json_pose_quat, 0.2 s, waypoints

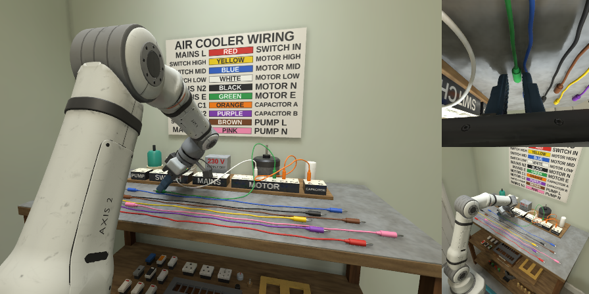R 578 131 22, 2 64 -76, -100 3 0, 17. Camera -55 -208 248, 97 22 -14, 22 -97 0
{"arm": {"position": [0.578, 0.131, 0.022], "rotation": [0.247, -0.653, 0.675, 0.239], "gripper": 0.017}}

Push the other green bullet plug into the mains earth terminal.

{"arm": {"position": [0.583, 0.131, 0.021]}}
